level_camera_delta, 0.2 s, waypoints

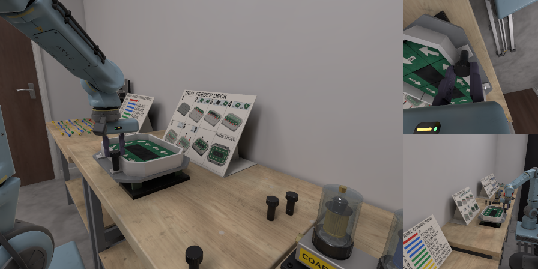R -248 196 538, -1 100 0, -88 -1 -47, 26. Base. Camera 315, 1 26 97, 100 -2 0

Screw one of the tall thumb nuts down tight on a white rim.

R499501505499548500474 B500499500
